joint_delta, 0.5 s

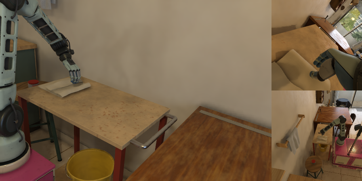R joints -22 6 -2 123 -37 69 129, 688 -23 862, 1 0 -100, 0 -100 0, 20, tips 12 23 104, 17 55 105, 3 56 105, -11 56 103, -23 58 92. Camera -100 -902 1304, 79 48 -38, 55 -83 10

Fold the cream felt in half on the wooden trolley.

R499521500515492473524493t501506498i500498500m500499499r500500500l500499500
